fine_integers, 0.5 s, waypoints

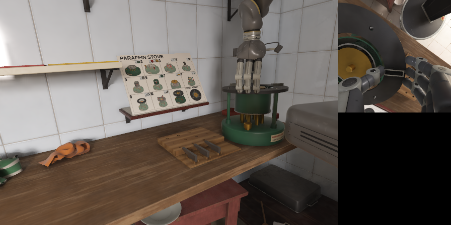R 466 68 245, 3 -3 -100, -78 63 -4, 47, tips 0 -34 176, 30 32 178, 0 36 178, -30 32 178. Base. Camera -228 487 355, 96 -12 -25, -14 -99 -6
46642,6771,24468,-13501,28157,-580,4695,0,-3443,17557,3034,3228,17754,0,3581,17821,-3035,3211,17786,0,0,0

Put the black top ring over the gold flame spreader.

46630,6756,24430,-13487,28145,-631,5041,0,-3653,17557,3034,3341,17755,0,3699,17830,-3034,3325,17790,-11,-1,1
